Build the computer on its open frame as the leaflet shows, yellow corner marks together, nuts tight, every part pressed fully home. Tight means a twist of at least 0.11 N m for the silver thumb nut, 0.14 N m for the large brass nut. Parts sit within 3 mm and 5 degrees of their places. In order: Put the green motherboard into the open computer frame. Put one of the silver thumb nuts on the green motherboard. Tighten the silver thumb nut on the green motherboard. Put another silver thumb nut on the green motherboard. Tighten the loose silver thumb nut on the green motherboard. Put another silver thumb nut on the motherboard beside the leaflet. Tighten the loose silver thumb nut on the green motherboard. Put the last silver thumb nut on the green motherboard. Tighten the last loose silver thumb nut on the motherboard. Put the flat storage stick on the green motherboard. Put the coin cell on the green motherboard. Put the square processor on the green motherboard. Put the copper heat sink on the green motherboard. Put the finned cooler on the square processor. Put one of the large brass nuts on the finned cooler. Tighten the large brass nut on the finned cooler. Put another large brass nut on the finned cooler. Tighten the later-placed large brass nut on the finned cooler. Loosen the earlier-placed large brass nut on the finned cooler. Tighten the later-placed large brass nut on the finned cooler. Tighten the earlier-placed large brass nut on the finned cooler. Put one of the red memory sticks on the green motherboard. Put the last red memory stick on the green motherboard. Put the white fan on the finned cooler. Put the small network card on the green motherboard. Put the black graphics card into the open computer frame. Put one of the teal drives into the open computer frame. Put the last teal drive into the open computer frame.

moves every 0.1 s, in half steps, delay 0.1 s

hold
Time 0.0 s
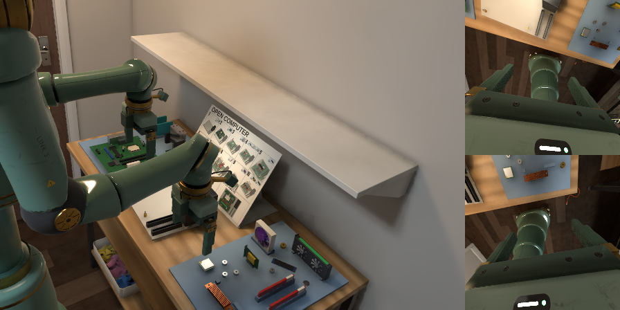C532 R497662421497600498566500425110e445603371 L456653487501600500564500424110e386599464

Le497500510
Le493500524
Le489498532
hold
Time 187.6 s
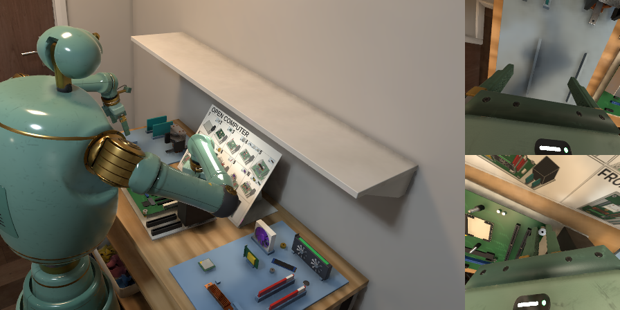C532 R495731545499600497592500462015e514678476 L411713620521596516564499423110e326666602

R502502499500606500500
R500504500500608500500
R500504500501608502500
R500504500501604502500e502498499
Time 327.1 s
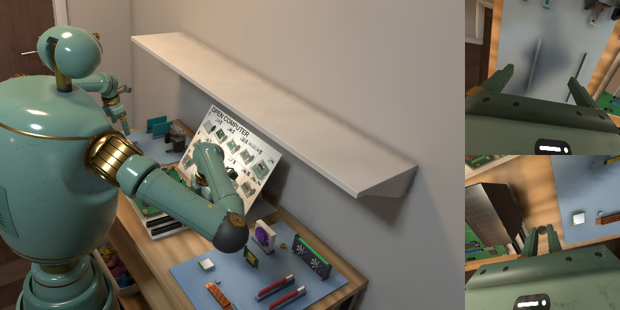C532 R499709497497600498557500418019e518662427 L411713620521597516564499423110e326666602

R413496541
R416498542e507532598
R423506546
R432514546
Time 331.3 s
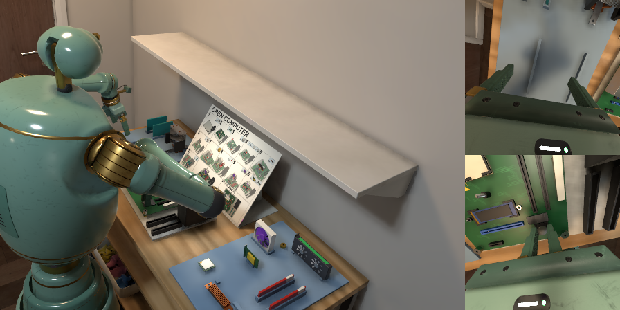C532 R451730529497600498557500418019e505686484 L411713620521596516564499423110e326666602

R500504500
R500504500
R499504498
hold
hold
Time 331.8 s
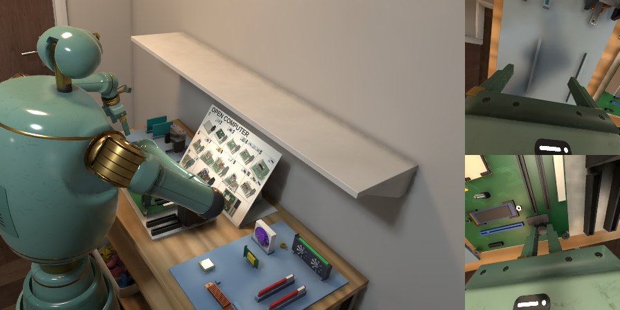C532 R451731529497600498557500418019e505687484 L411713620521596516564499423110e326666602

hold
R499502498500500500515
R499502498500500500506
hold
hold
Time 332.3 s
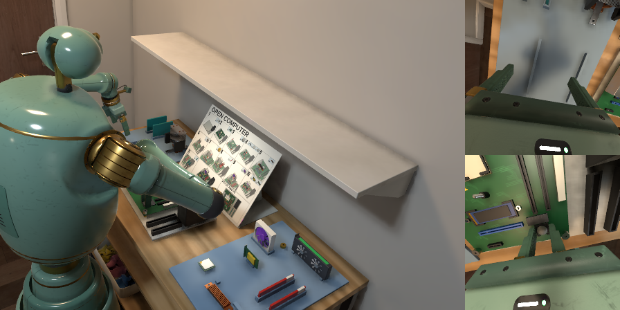C532 R451731529497600498557500418026e505687484 L411713620521597516564499423110e326666602

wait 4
R500496500
R500492500
R500488500
R497490499
hold
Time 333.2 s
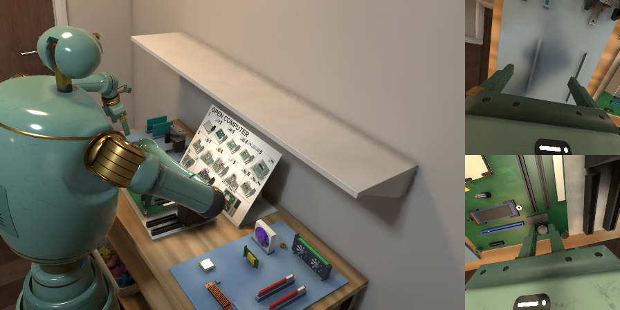C532 R451730529497600498557500418025e505686484 L411713620521596516564499423110e326666602

R500498500
hold
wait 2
R502500499500500500475
hold
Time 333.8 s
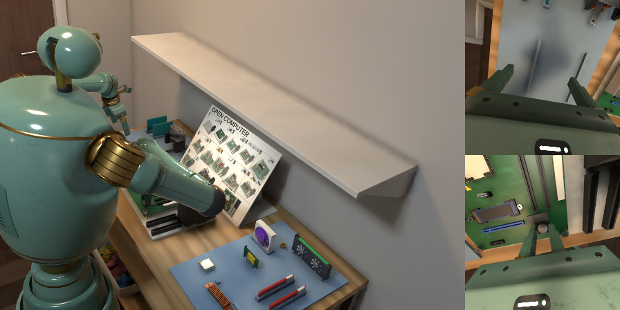C532 R451730529497600498557500418025e506685485 L411713620521596516564499423110e326666602

hold
hold
hold
R499502498
hold
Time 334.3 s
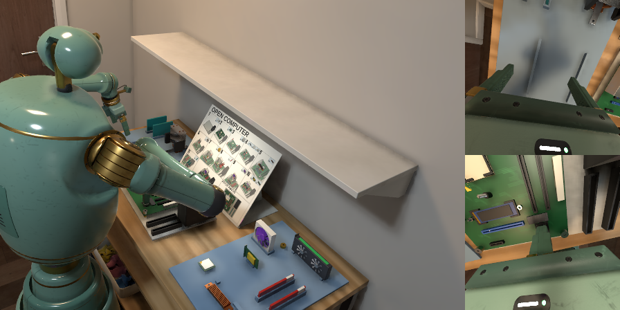C532 R451730529497600498557500418000e506685484 L411713620521596516564499423110e326666602

R500504500
R500504500
hold
hold
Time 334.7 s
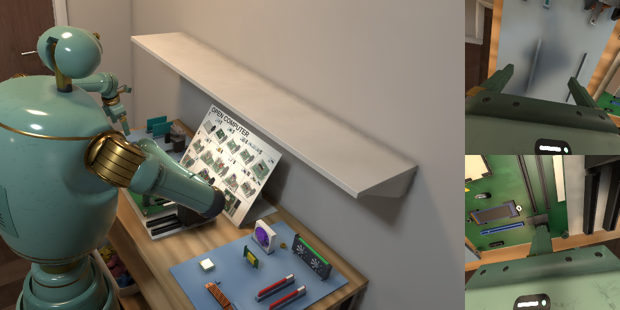C532 R451731529497600498557500418000e505686484 L411713620521596516564499423110e326666602

hold
R499504498
Re493510494
R499504498
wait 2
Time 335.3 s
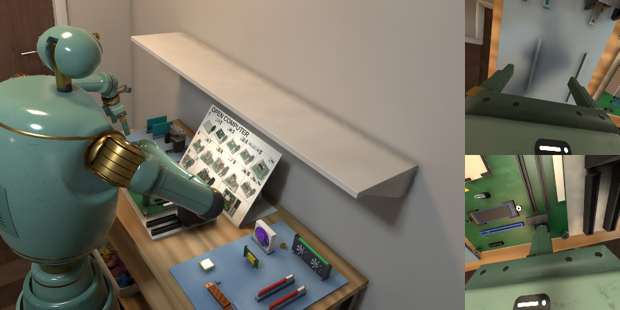C532 R451731529497600498557500418000e505687483 L411713620521596516564499423110e326666602

R499506498
R499508498
R499510498
R499512498
R500514500
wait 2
R500500500
R498486501500500500520
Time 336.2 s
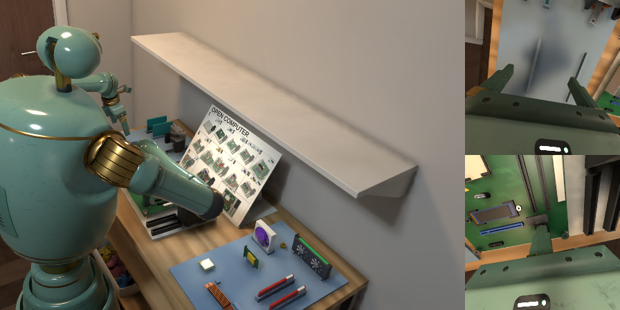C532 R451731529497600498557500418000e505687483 L411713620521596516564499423110e326666602

R498476501
R500472500500500500522
R500474500
R499476498
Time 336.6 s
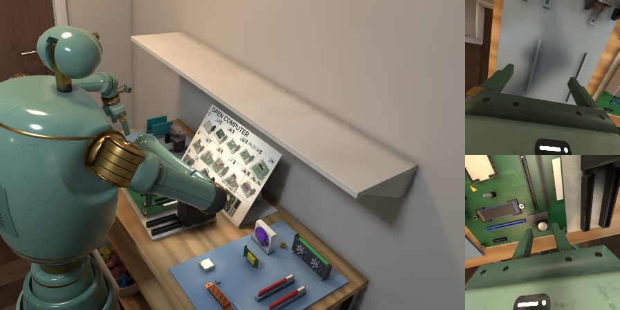C532 R451726529497600498557500418040e506684486 L411713620521596516564499423110e326666602

hold
hold
hold
R500498500
hold
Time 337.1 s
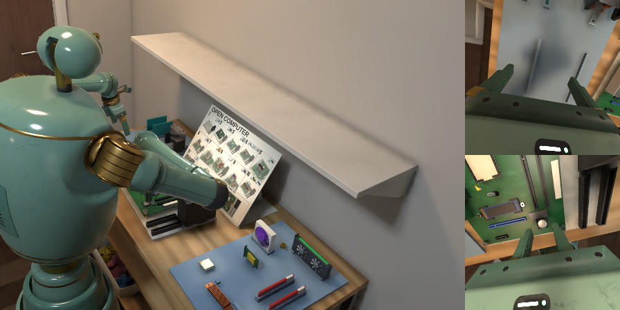C532 R451724529497600498557500418040e508681487 L411713620521596516564499423110e326666602

hold
hold
R506490498500496500503
R514478497500490500510
